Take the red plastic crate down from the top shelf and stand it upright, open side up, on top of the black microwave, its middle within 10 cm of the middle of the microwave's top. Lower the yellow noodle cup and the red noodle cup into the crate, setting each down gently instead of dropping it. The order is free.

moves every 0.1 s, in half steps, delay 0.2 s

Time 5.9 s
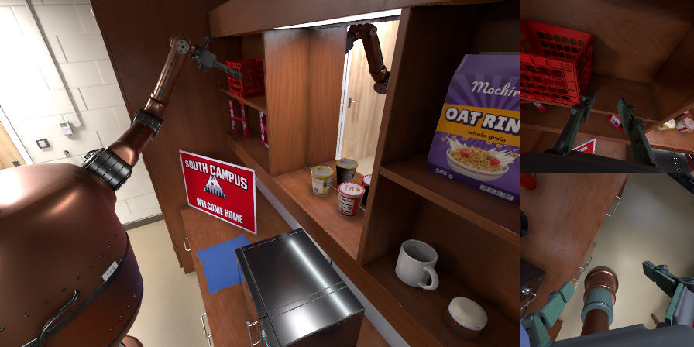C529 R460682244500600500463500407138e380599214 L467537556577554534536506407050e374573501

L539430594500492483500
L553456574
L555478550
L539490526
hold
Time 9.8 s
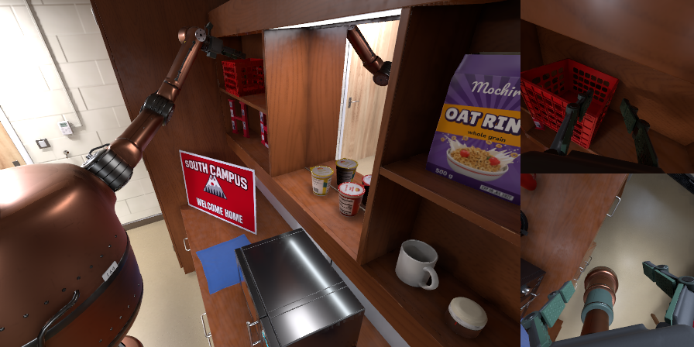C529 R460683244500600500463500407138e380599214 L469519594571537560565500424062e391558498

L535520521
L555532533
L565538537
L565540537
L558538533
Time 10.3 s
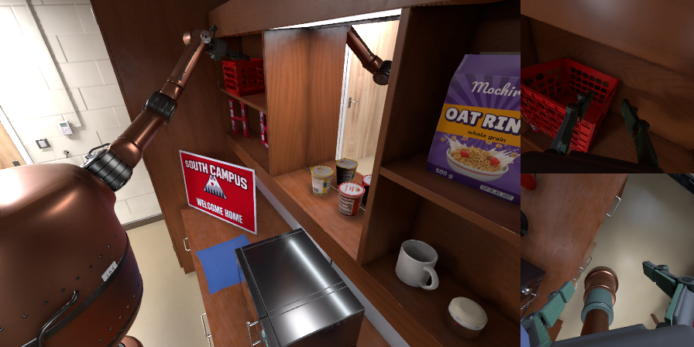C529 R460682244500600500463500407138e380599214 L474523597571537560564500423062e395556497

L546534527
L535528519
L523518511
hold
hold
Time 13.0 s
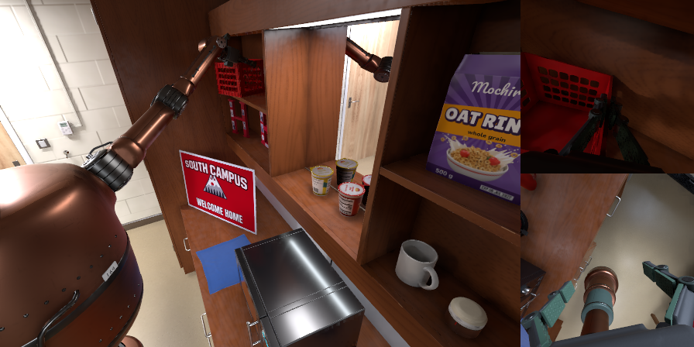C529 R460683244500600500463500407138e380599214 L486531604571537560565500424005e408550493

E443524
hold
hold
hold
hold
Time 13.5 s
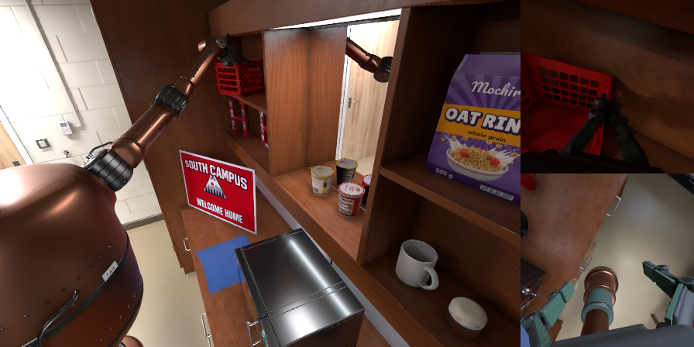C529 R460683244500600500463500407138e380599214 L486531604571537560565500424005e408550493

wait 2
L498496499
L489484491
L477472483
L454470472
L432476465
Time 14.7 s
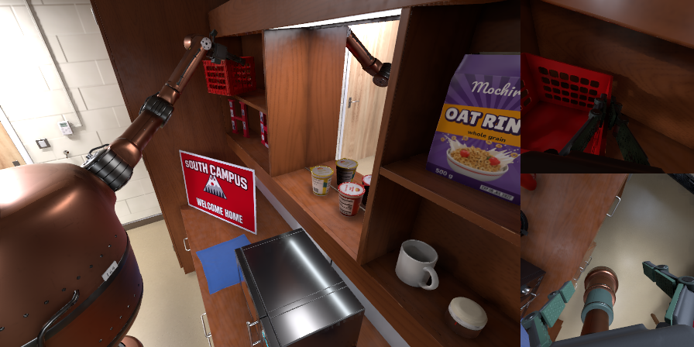C529 R460682244500600500463500407138e380599214 L470526596570536561565500424005e389560499

L378496444e424558501
L379496447e459566500
L380496448e492566502
L391500454e515558502
L408500460e527544501
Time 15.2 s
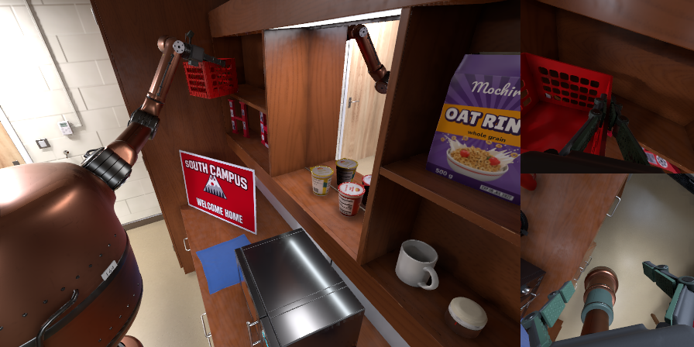C529 R460682244500600500463500407138e380598214 L447526586571536561565500424005e371573501

L438500472e522526501
hold
hold
L498498499
hold
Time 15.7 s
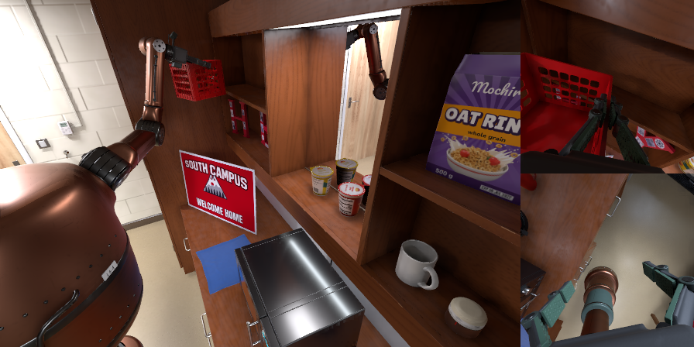C529 R460683244500600500463500407138e380598214 L430526578571536560565500424005e374582501

L498498499
L504498484e512508500
L515500460e525518500
L531500431502502501500e528526499
L548502401
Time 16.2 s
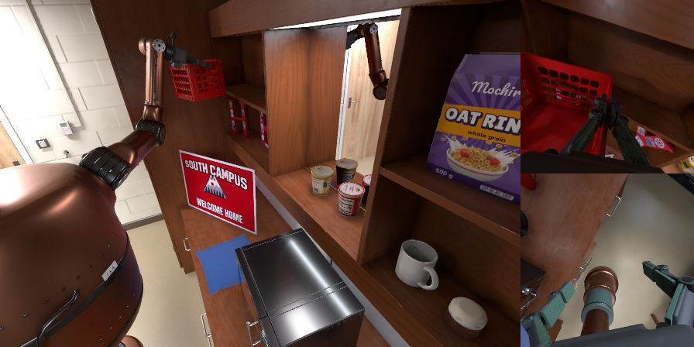C529 R460682244500600500463500407138e380599214 L430526578571536560565500424005e375582501

L558502381501504503500
L562504370501506503500
L563506368e511520497
L564504367502506501500e510512499
L565504365502506501500e504502500
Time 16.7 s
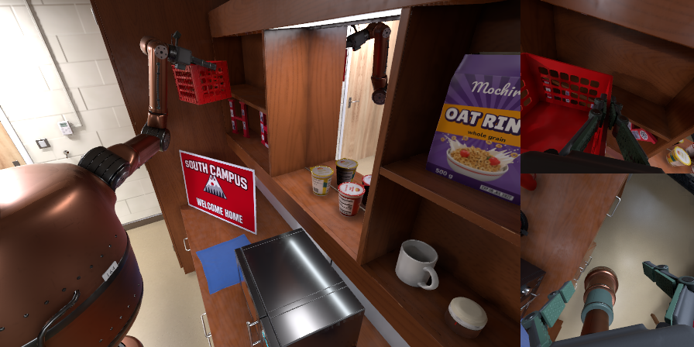C529 R460682244500600500463500407138e380599214 L439526559571536560564500424005e378588500

L566506363501506503500
L566506363501508503500
L565508362
L565508365501506503500e529476502
L566508367501506503500
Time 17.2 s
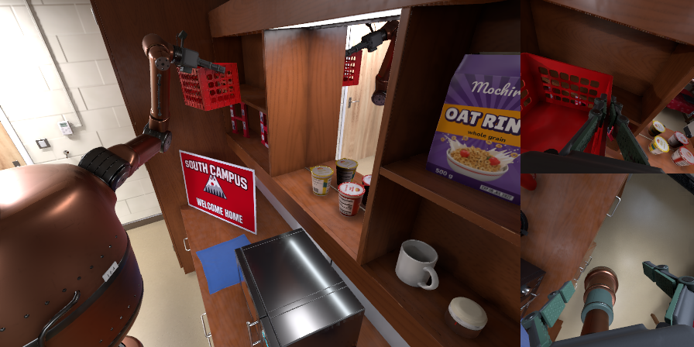C529 R460682244500600500463500407138e380599213 L454528529573536558562500422005e380589500

L566506367501506503500
L564508367501506503500
L563512366502506501500e522440501
L562514367502508501500e519432499
L562520367e530432496
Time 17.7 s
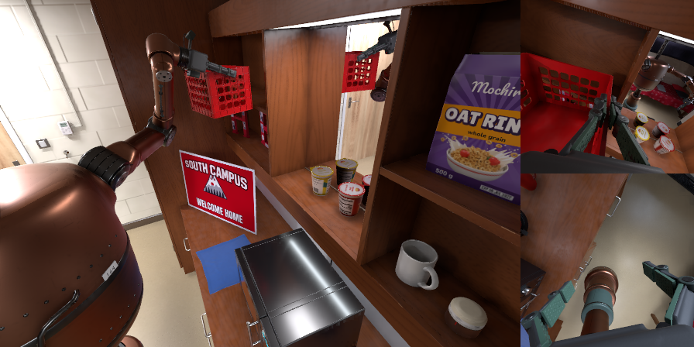C529 R460683244500600500463500407138e380599214 L468530502574537556560500420005e386582501

L562522367501508503500
L564528367501508503500
L563528368502508501500
L562534370502508501500
L562538372502510501500
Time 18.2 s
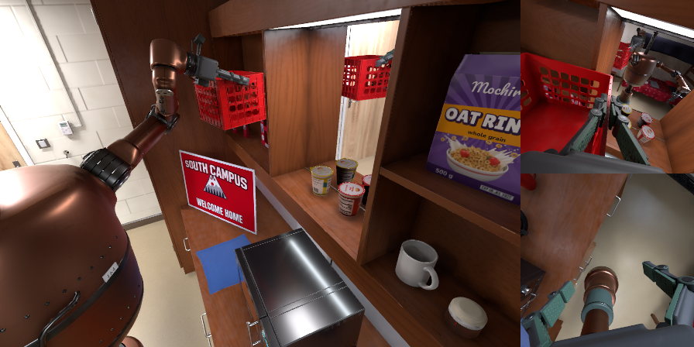C529 R460683244500600500463500407138e380599213 L481534475577537553557501418005e393568500

L562544372502510501500
L561548374502510501500
L560552375502510501500
L557558376502512501500e578446454
L556564378501512503500e578448449
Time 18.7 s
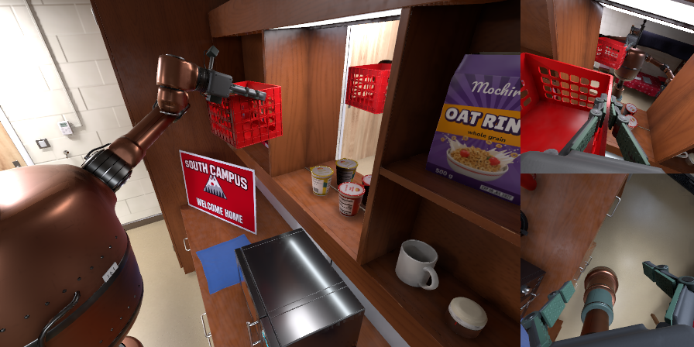C529 R460682244500600500463500407138e380599213 L495543449579536549552501415005e408554493

L554570381502512501500e577452444
L549576386502512501500e578460438
L547582389502510501500
L542592395501510503500
L536602401501510503500
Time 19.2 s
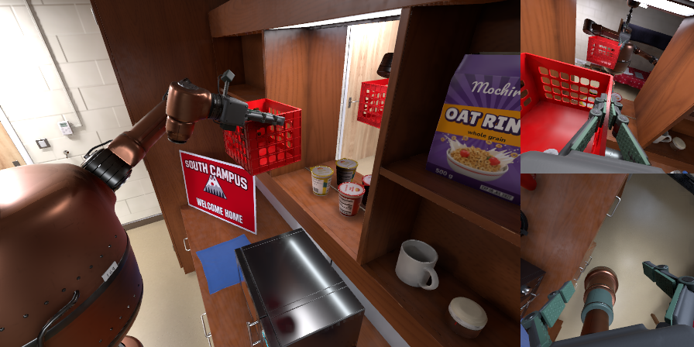C529 R460683244500600500463500407138e380599214 L506557424583536543546501411005e425544482

L529610411502510501500
L522618419502510501500e575508434
L517624427e572516435
L511628435501506503500e571524434
L504634443501506503500e567536436
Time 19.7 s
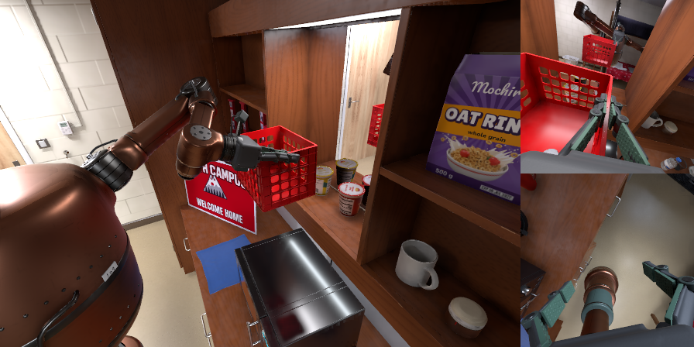C529 R460683244500600500463500407138e380599214 L513576406585536538541501409005e442542469

L497636451e566546438
L493640459502504501500e563554439
L491642467502504501500e561562440
L490644469e556570440
L487646470e554576439
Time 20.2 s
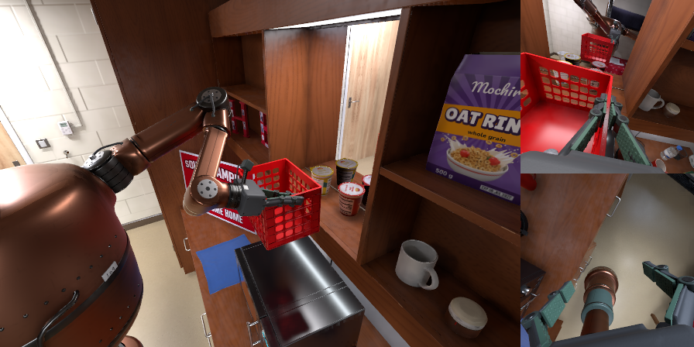C529 R460683244500600500463500407138e380599214 L514607394586536535537501407005e456549455

L486646472501502503500e548592442
L487644474e542598448
L489644478501504503500e532600449
L494644483e527594451
L500640491e520590456
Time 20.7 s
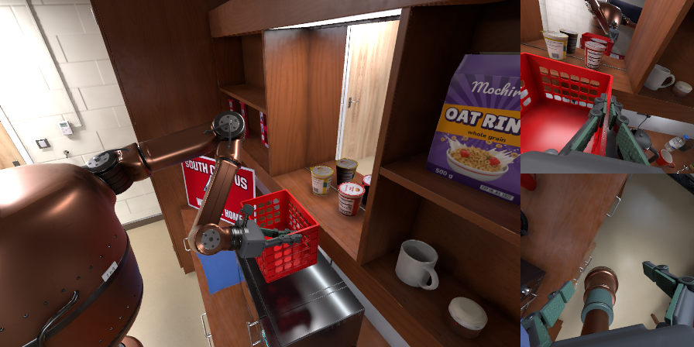C529 R460683244500600500463500407138e380599214 L512637388587536534536500407005e467566443

L511634497e512584461
L514620503e507572472
L515592506e502554483
L511560506e500534491
L507530504e500516496
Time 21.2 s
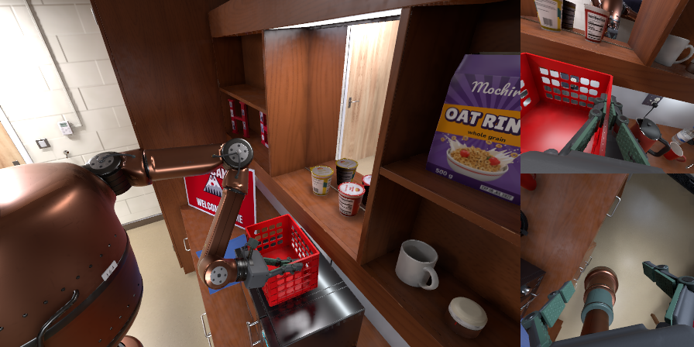C529 R460683244500600500463500407138e380598214 L514665386587536533535500406005e472585434

Le500504496
hold
hold
hold
L497500501
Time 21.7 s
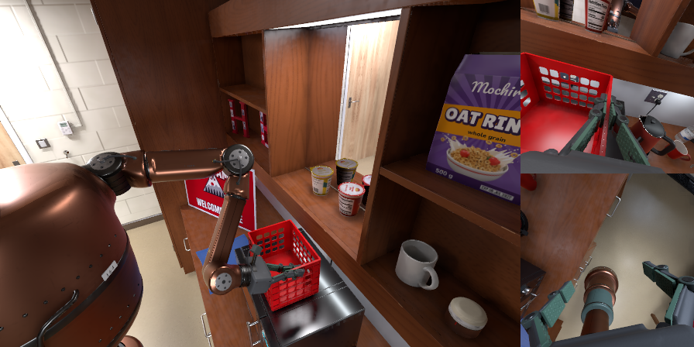C529 R460682244500600500463500407138e380598214 L515671387587537532535501406005e472590433

L497502501
L499506502503500499500e496518507
L499510502e495524509
L498512504e494528515
L498512504
L498512504
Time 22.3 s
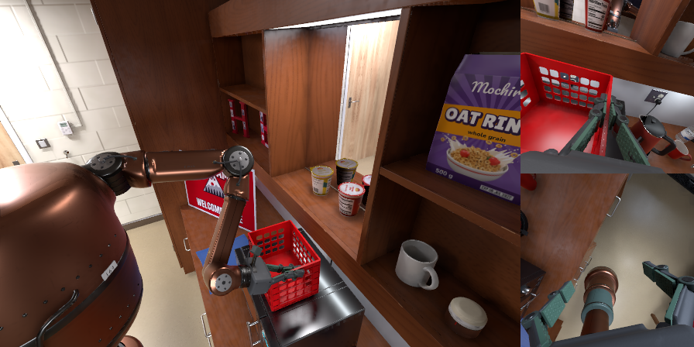C529 R460683244500600500463500407138e380598214 L515672387587537533535501406005e471592433

L499510502
L500510500
hold
hold
L497498501
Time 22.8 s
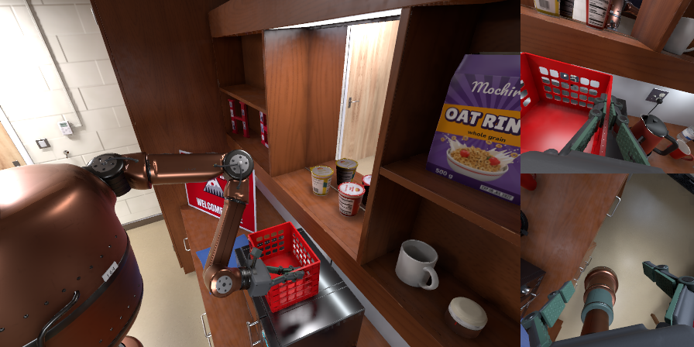C529 R460683244500600500463500407138e380599213 L515675387587536533534501406005e471595434

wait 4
L500498500
L500498500500500500516
hold
hold
hold
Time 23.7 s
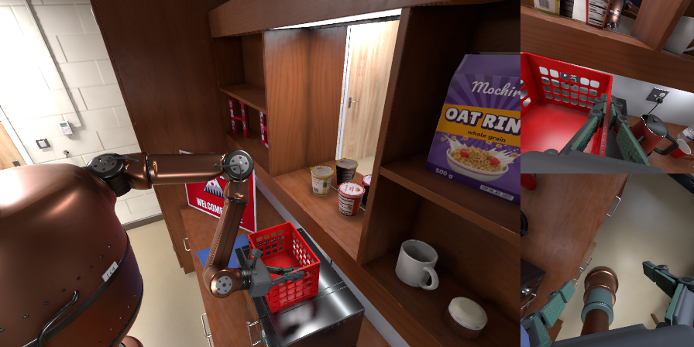C529 R460683244500600500463500407138e380599214 L515675387587536533534501406005e471595434

hold
hold
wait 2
L492478498500500500540
L484452496498500499540
L475420491498502499540e499456518
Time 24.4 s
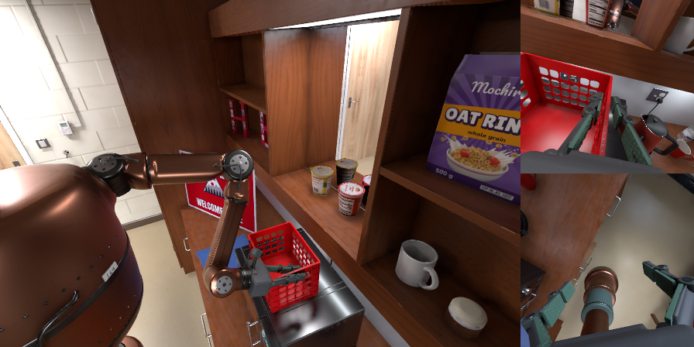C529 R460683244500600500463500407138e380599214 L515675387587536533534501406022e471595434

L474398493499502502540e498438524
L492386507498504508540e490412547
L517386528498506517540e472390580
L544394549495508525540
L559402562495510529540
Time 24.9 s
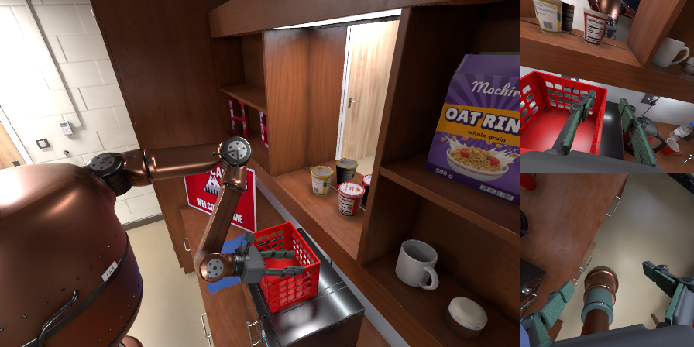C529 R460683244500600500463500407138e380599214 L512657387587539530533501405059e470586439

L565410572494512531540
L567416578494514531540
L566420584494514531534e400422607
L566422587493514530500e402436590
L567426590493514530500e411448574
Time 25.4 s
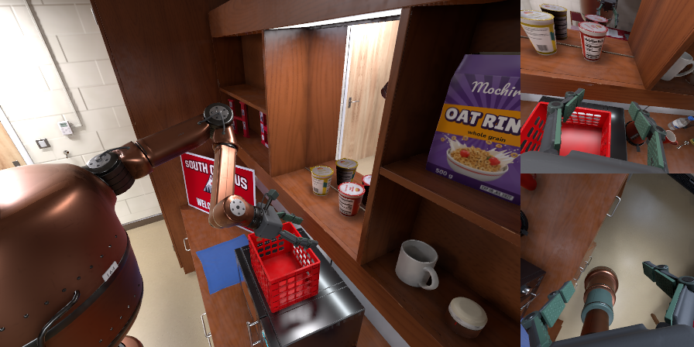C529 R460683244500600500463500407138e380599214 L524638400579558522525504403103e456564462

L571430591492516527500e425462557
L573432591493516528500
L579436589492514527500
L587442582492514527500
L594452574494512524500
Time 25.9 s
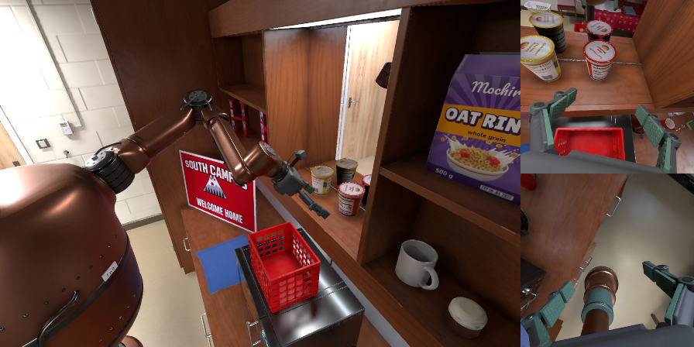C529 R460682244500600500463500407138e380599213 L537625417568572513515503401124e439553477

L600470559496512520500
L597488544497508514500
L583504527
L563512514
L537512504502500501500
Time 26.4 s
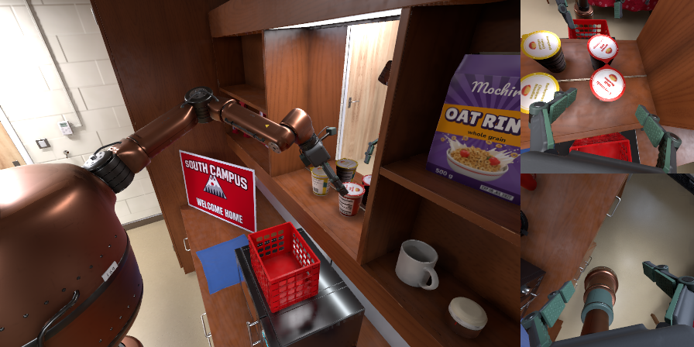C529 R460683244500600500463500407138e380599214 L558616433554584502505500400124e442550473

hold
hold
L499500502
hold
hold
L511510506501496498500e508498490
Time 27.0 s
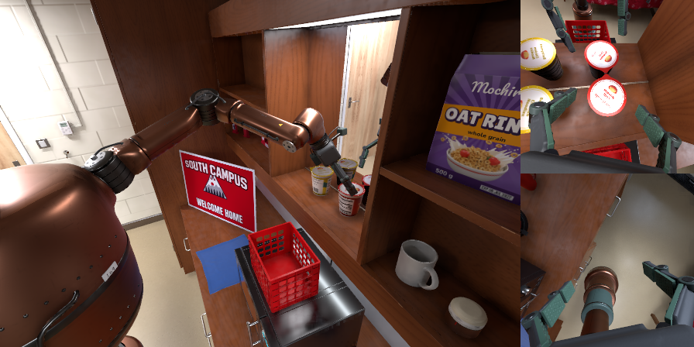C529 R460683244500600500463500407138e380599214 L565618434554584502505500400124e447552468

L521518512501494498500
L528530511
L527538506500496500500
L523542504
L518536501
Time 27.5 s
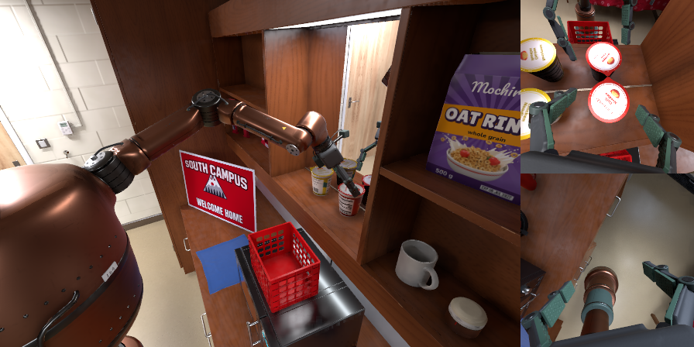C529 R460683244500600500463500407138e380599214 L567620435554584504507500400124e449552466

L511524501
hold
hold
hold
L497500501500500500461
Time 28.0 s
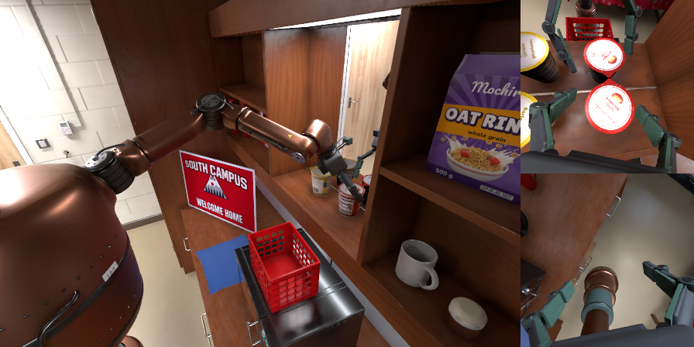C529 R460683244500600500463500407138e380599214 L571627436554584505508500400124e453555463

hold
hold
hold
hold
hold
hold
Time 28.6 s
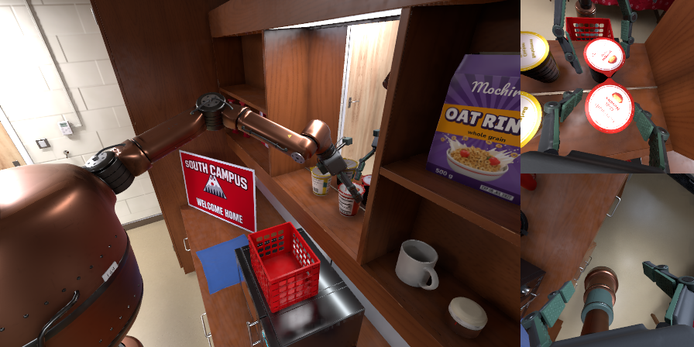C529 R460683244500600500463500407138e380599214 L571627436554584504508500400104e452555463

hold
hold
hold
L489478494500504500500
L477458487500508500500
L455452473500520500500
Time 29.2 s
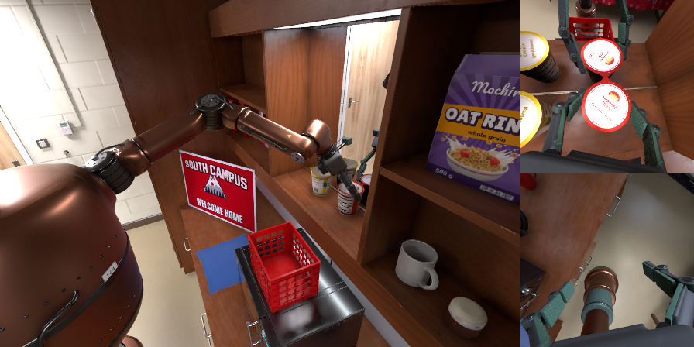C529 R460683244500600500463500407138e380599214 L571627436554584504508500400090e452555463

L432464462500532500500
L418482455500542500500
L412490452500546500500
L412494449499548502500e444490547
L412496449499548502500e447490542
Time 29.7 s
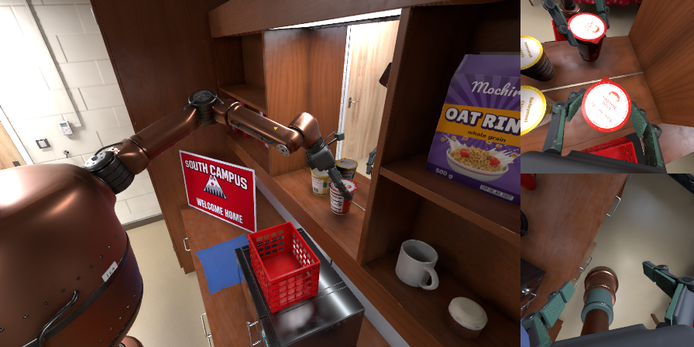C529 R460683244500600500463500407138e380599214 L560620430554584495489501401090e445552470

L410496448499550502500
L410498448499550502500
L411502451499550502500
L413506450499548502500
L415512451499548502500
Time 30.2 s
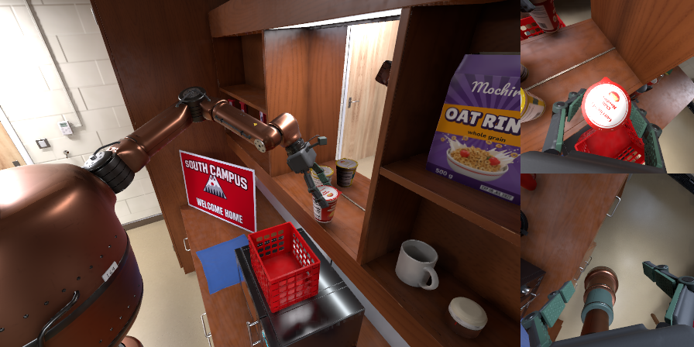C529 R460683244500600500463500407138e380599214 L544620420550584479460501408090e434551479

L416518449499548502500
L418524450499550502500
L419530453500550500500
L422536455500548500500
L426542457500548500500
